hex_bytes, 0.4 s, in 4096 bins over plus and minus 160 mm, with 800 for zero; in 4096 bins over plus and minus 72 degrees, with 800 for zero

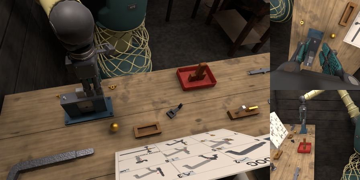R -128 454 311, 0 100 0, 21 0 -98, 40. Base. Camera 629, 1 84 54, 100 -1 0

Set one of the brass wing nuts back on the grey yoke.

A814F9850800800800A4D800800800
